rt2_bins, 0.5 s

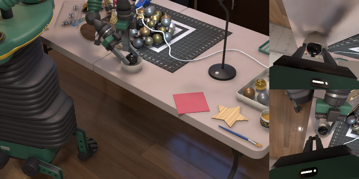R 559 64 882, 0 0 -100, 0 100 0, 14. L 563 117 790, 78 -25 -58, 31 95 0, 67. Base. Camera 1124 -1496 1882, -26 76 -60, 95 30 -4

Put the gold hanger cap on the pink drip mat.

0 128 122 129 128 128 128 255 128 128 128 128 128 128 101 128 128 128
